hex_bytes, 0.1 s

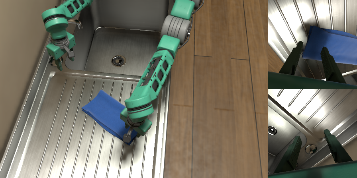R -316 986 736, -5 100 -8, -60 -9 -79, 59. L -25 1044 446, -10 99 7, -78 -13 62, 46. Base. Camera 1113, -2 85 52, 100 2 0

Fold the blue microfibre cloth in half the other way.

8008008008008008006E57997FF87B8008008008DB800800800
